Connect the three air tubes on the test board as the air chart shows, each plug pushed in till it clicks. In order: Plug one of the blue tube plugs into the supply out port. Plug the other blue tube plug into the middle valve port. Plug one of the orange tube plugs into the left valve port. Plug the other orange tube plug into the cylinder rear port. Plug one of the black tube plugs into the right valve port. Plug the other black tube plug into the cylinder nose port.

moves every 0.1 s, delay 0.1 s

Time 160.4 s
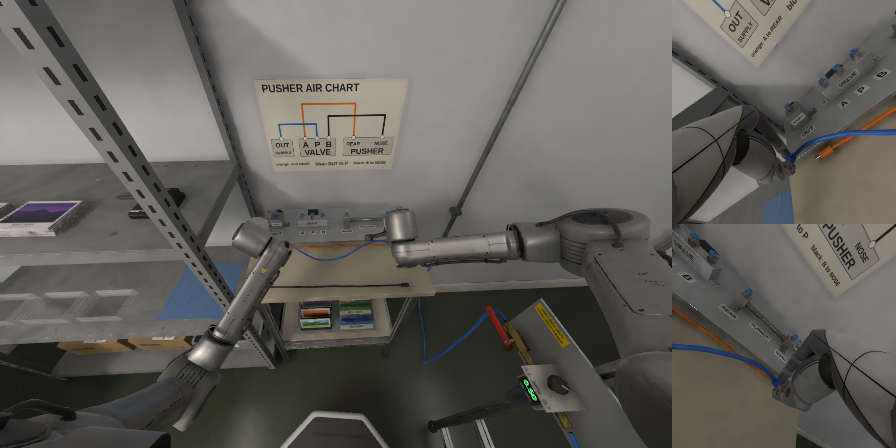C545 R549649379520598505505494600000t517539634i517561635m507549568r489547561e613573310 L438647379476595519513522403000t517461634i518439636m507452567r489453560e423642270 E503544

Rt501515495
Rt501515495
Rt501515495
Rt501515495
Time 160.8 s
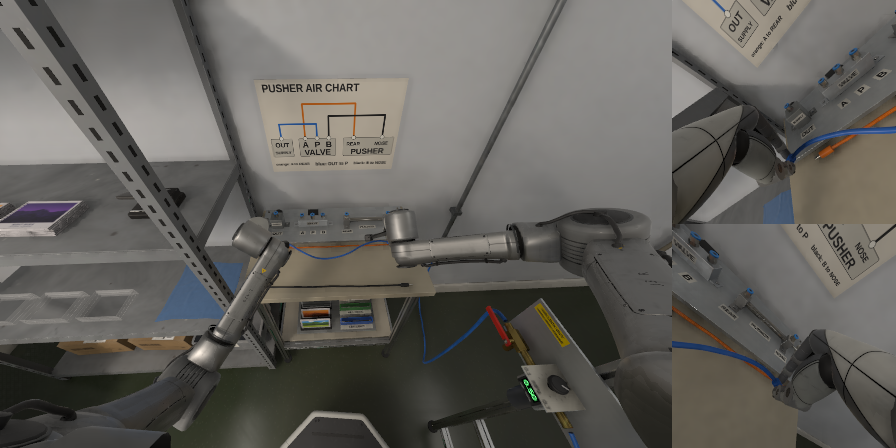C545 R549649379520598505505494600000t517539634i517561635m507549568r489547561e613573310 L438647379476595519513522403000t517461634i518439636m507452567r489453560e423642270 E503544

Rt501515495
Rt501515495
Rt501515495
Rt501515495
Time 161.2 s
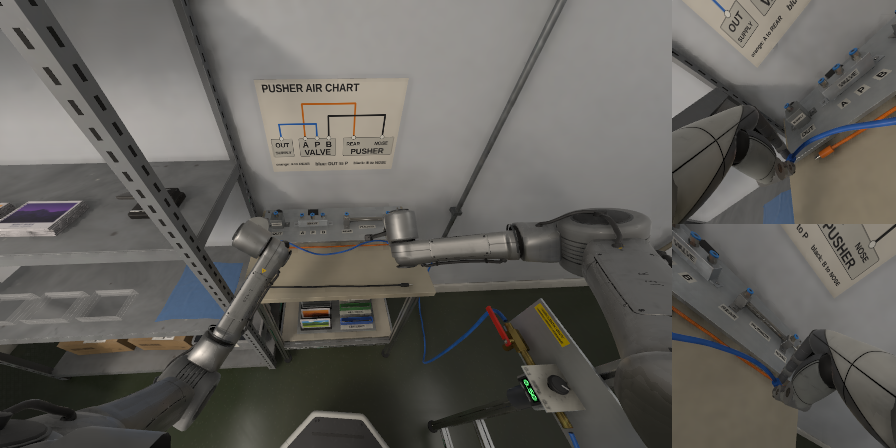C545 R549649379520598505505494600000t517539634i517561635m507549568r489547561e613573310 L438647379476595519513522403000t517461634i518439636m507452567r489453560e423642270 E503544

Rt501515495
Rt501515495
Rt501515495 Lt504485495i502515494
Rt501515495
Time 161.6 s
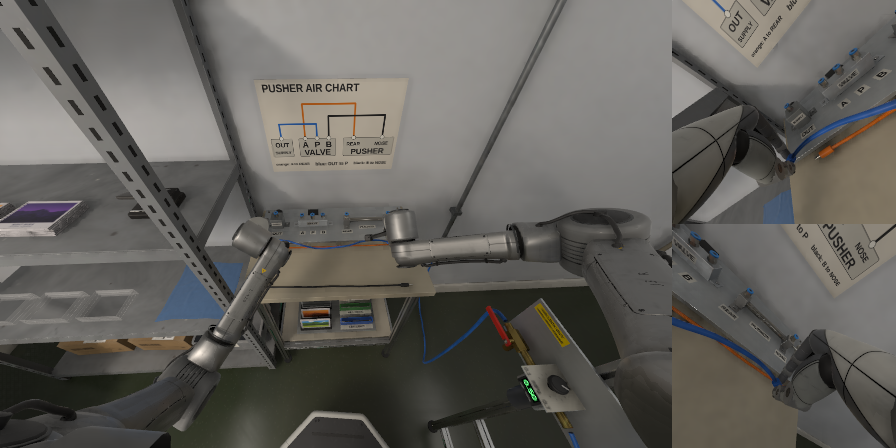C545 R549649379520598505505494600000t517539634i517561635m507549568r489547561e613573310 L438647379476595519513522403000t517461634i518439636m507452567r489453560e423642270 E503544

Rt501515495
Rt501515495
Rt501515495
Rt501515495
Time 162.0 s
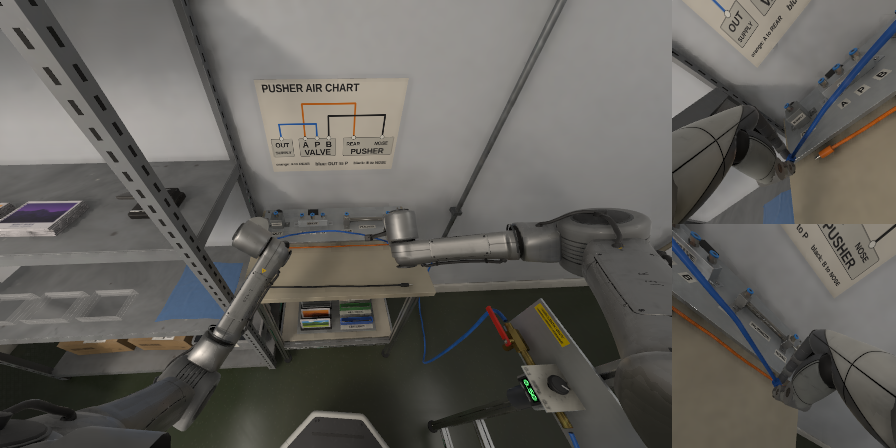C545 R549649379520598505505494600000t517539634i517561635m507549568r489547561e613573310 L438647379476595519513522403000t517461634i517439636m507452567r489453560e423642270 E503544

Rt501515495
Rt501515495
Rt501515495 Lt504485495
R499497499500500502500t501515495 L500497499501499498500t504485495
R498495500501500503500t501515495 L500495499502499497500t504485495
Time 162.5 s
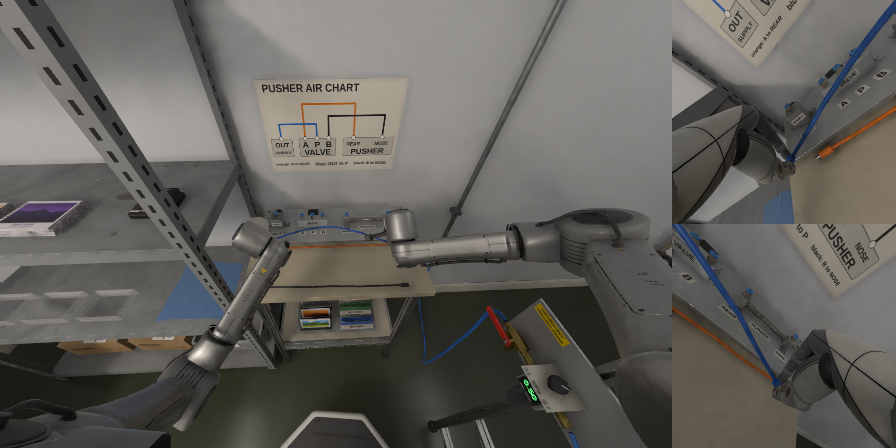C545 R549649379520598505505494600000t517539634i517561635m507549568r489547561e613573310 L438647379476595519513522403000t517461634i517439636m507452567r489453560e423642270 E503544

R499493500501500505500t501515495 L501493500502498496500t504485495
R499492501500500506500t501515495 L501492500503498494500t504485495
R499491503500500507500t501515495 L502490501504497493500t504485495
R498489504501500508500t501515495 L502489501505497492500t504485495
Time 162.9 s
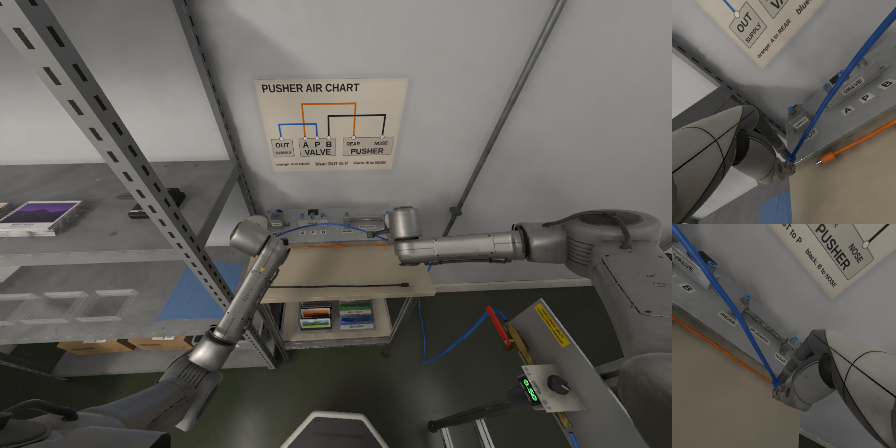C545 R548647380514599505505494600000t517539634i517561635m507549568r489547561e615572309 L439644379482596521516524404000t517461634i517439636m507452567r489453560e424642270 E503544

R499487504501501509500t501515495 L502488502505496491500t504485495
R499487505501501510500t501515495 L503488502506496491500t504485495e499500502
R498487506501500511500t501515495 L503487503506495490500t504485495e491498503
R496487507501500512500t501515495 L503488504506495489500t504485495
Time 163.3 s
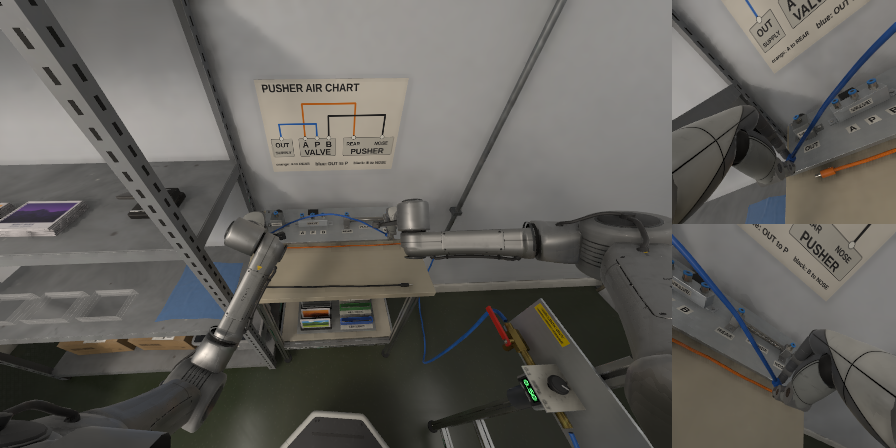C545 R547642382501600506507494600000t517539634i517561635m507549568r489547561e619571306 L440640381493596528525529407000t517461634i517439636m507452567r489453560e426643270 E503544

R495487508501500513500t501515495 L504488505506494487500t504485495e506500502
R493489508500500513500t501515495 L504489506506493487500t504485495e505500502
R490491510500501513500t501515495 L502490507507493487500t504485495e498499503
R485492511501501514500t501515495 L499492508507493487500t504485495
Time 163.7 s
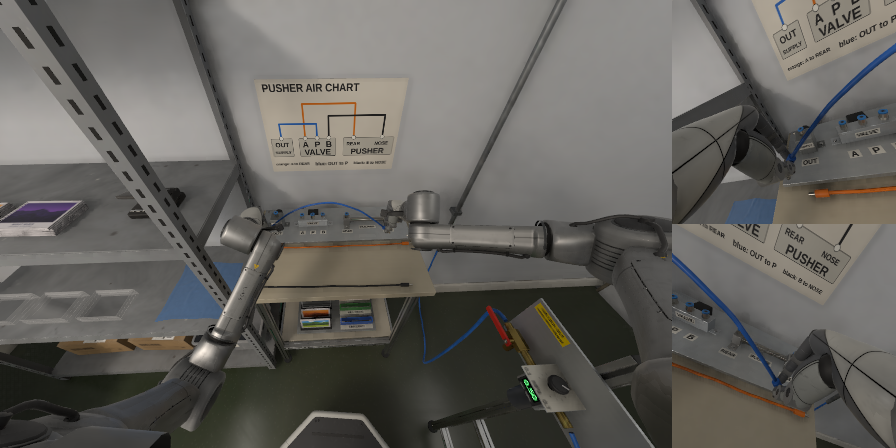C545 R544637386483598507508495600000t517539634i517561635m507549568r489547561e622571304 L442635383507593536538531413000t517461634i517439636m507452567r489453560e426642270 E503544

R479493511501501515500t501515495e493509503 L496493508506492486500t505484494e501499502
R475493513501501515500t502517494i503483493 L495493509505491485500t504485495e497497504
R469494514501501515500t501515495i502485494 L495494510505490485500t504485495e499497505
R464496513501501516500t501519494i503482493 L497495512506490485500t505485495e499498506
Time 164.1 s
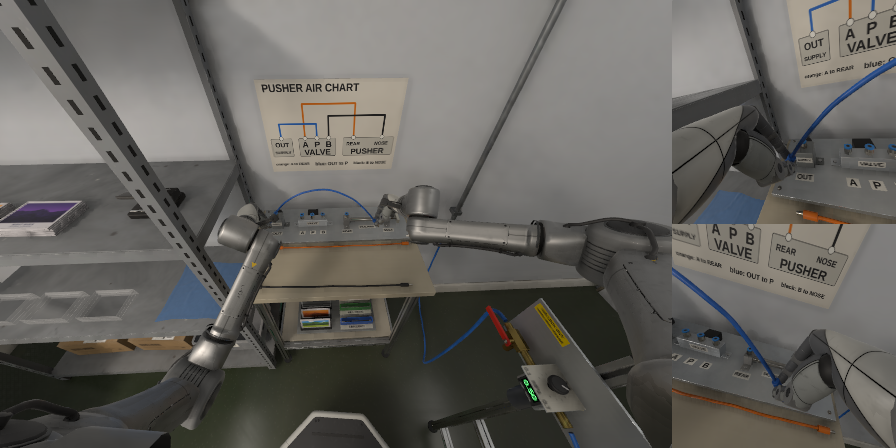C545 R535634391463593507510496599000t517539634i517561635m507549568r489547561e619574305 L441632388521587545554528421000t517461634i517439636m507452567r489453560e425642271 E503544

R459496514501501516500t502522492i504479491 L498495513505490485500t504485495e503498507
R457497515501501516500t503525490i505476489 L499496513504490485500t505483494i503517494e505498509
R455497515501501515500t503528488i506472487 L499497513503491486500t504485495i502515495e503496510
R455499514500501513500t503531486i506470484 L499498514503492488500t504485495e498495512
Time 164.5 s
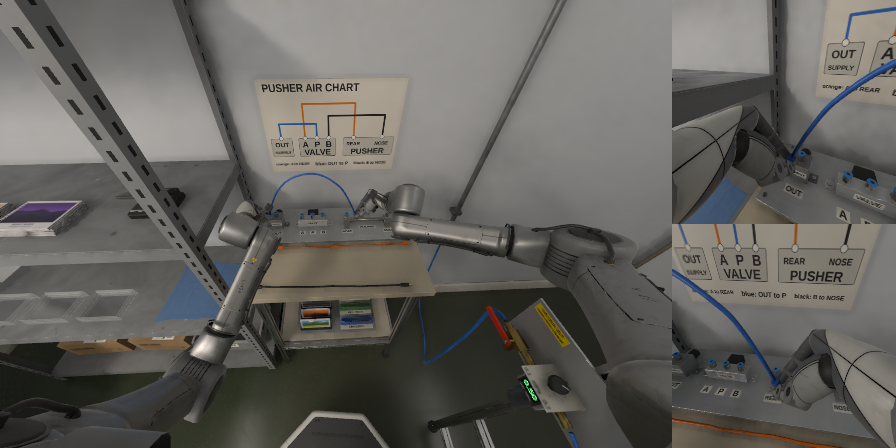C545 R518632398443582508512498599000t517539634i517561635m507549568r489547561e610583309 L440630393532578554570519432000t517460634i517439636m507452567r489453560e426641273 E503544

R456499514500501510500t503531486 L498498514502493490500t504486495
R458500515501500508500t503531486i506470484 L497500514501494492500t504485495i503516494e499494513
R462501514501500506500t503531486 L498501513501495494500t504486495
R465502513501501505500t503526487i505476487 L498501513501496495500t504486495
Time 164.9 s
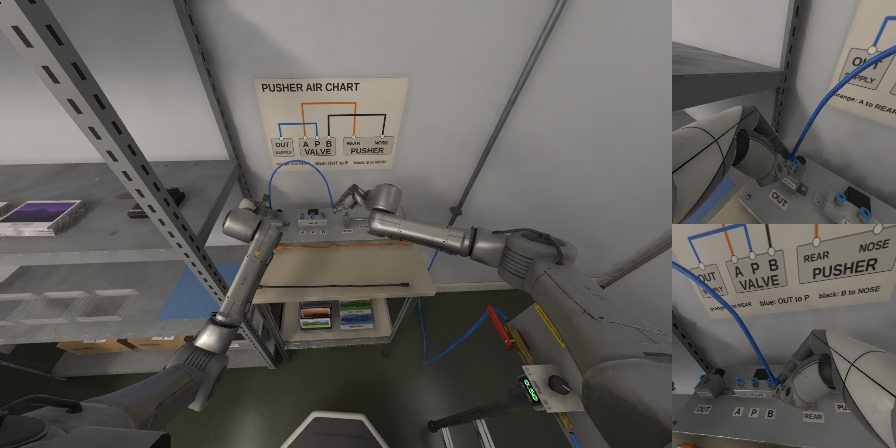C545 R499631405431572508512501599000t518544633i519554633m507549568r489547561e596590313 L440629400537571560579509440000t517460634i517438636m507452567r489453560e426639277 E503544

R470503511501501505500t503526487 L499502512501497496500t504486495e504495511
R505498497500500499500t500498502i499506503m500498512r500497511 L501499497500500501500t504486495
Rt500500502i500502502 Lt504485495
Rt500501502i500500502 Lt504485495
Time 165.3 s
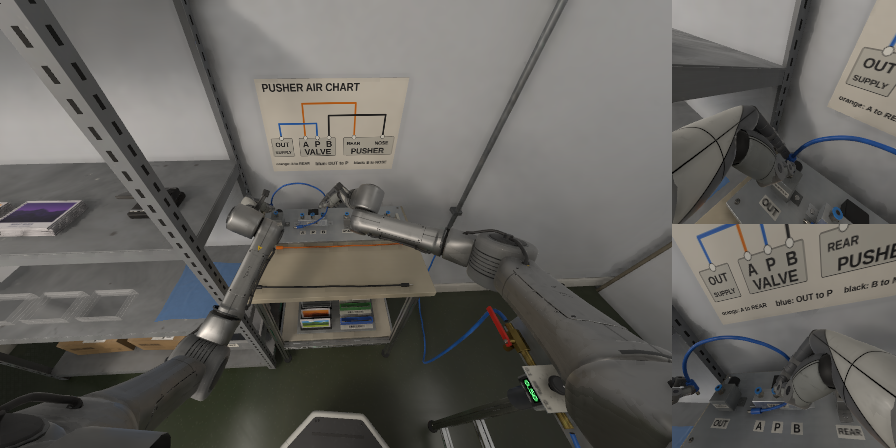C545 R490632408428569508512501599000t518544633i518555634m507547571r489545563e587593315 L439631403538569562582506443000t517460634i518439636m507452567r489453560e427638279 E503544

R501500497t500505499i500496499r500500502 Lt504485495
R500501499500500500500t502519493i503482493m500501498r500500498 Lt504485495
Rt504530486i506471486m500500496r500500497 Lt504485495
Rt504533484i506468483r500500497 Lt504485495
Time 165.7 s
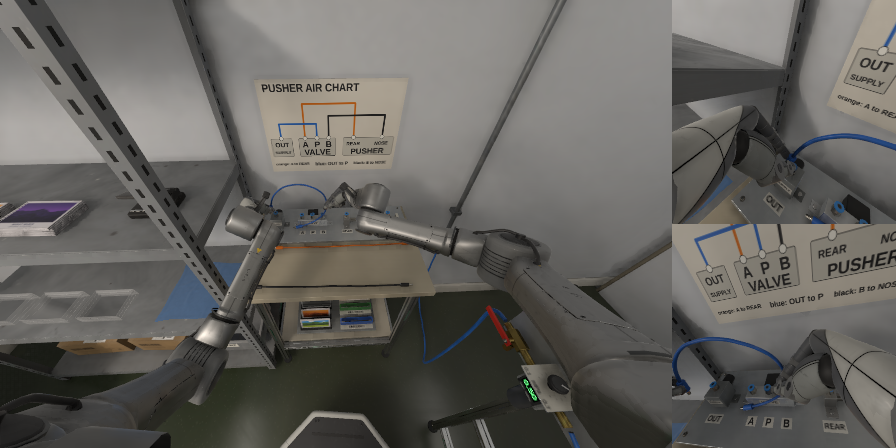C545 R492632407429570508512501599000t518545635i518556636m507547579r489544571e589592315 L439630403538569561581507442000t517460634i518439636m507452567r489453560e426639279 E503544

Rt504532484m500500497r500500497 Lt504485495
Rt504532484m500500497r500500497 Lt505485495
Rt504532484m500500497r500500497 Lt505485495
Rt504532484m500500497r500501497 L500499499t505486495
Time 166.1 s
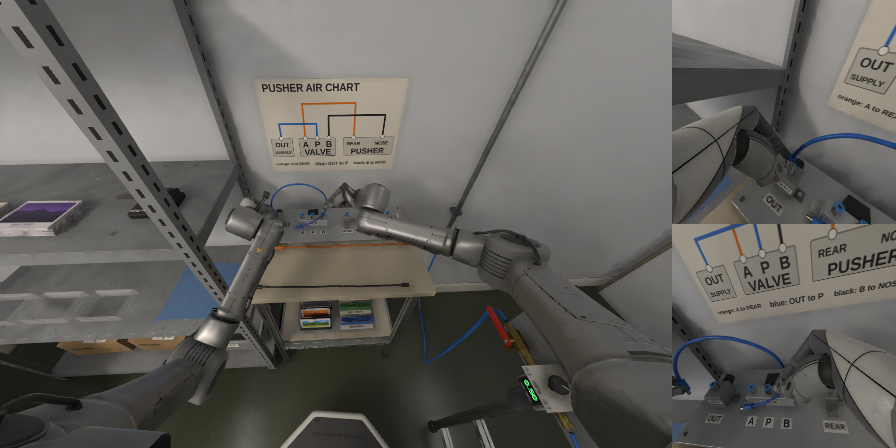C545 R493632407429570508512501599000t518546634i518555635m507547575r489544567e589593315 L439630403538569561581507442000t517460634i518439636m507452567r489453560e426639279 E503544

Rt504532484m500500497r500501497 Lt505486495
Rt504532484m500500497r500501497 Lt505485495
Rt504532484m500500497r500501497 Lt505485495
Rt504532484m500501498r500501498 Lt505485495
Rt504532484m500501498r500501499 Lt505486495
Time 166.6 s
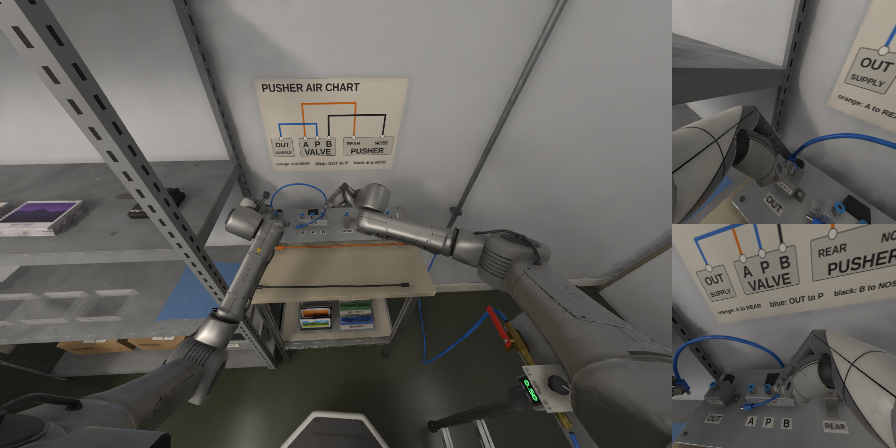C545 R493632407429570508512501599000t518546634i518555635m507547570r489545562e589593315 L439630402538569561581507442000t517460634i518439636m507452567r489453560e426639279 E503544

Rt504532484m500501499r500501499 Lt505486495
Rt504532484m500501499 Lt505486495
Rt504532484 L500499500500500499500t505486495
Rt504532484 L500499502501500498500t505486495
Rt504532484 L500500504501500498500t505485495
Rt504532484 L500501506502500497500t505485495
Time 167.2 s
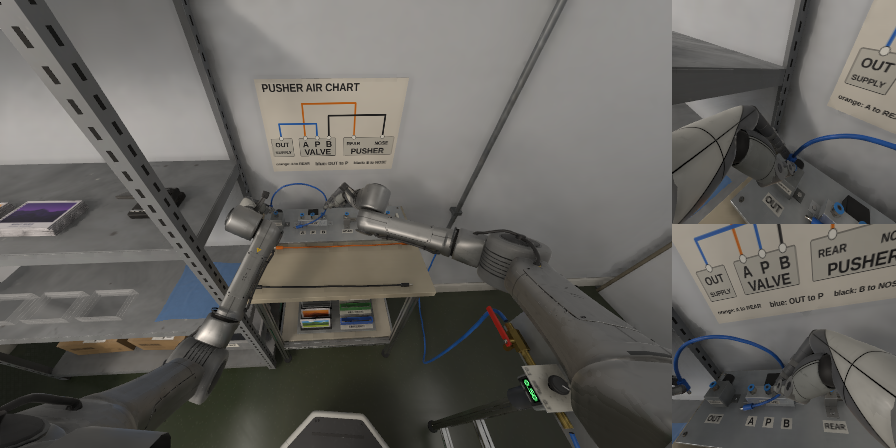C545 R493632407429570508512501599000t518546634i518555635m507549568r489546560e589593315 L439630403539569562581506442000t517460634i518439636m507452567r489453560e427638279 E503544

Rt504532484 L500501508502500497500t505485495
Rt504532484 L500502508502500497500t505486495
Rt504532484 L500503508502500496500t505486495
Rt504532484 L499504507502500496500t505486495
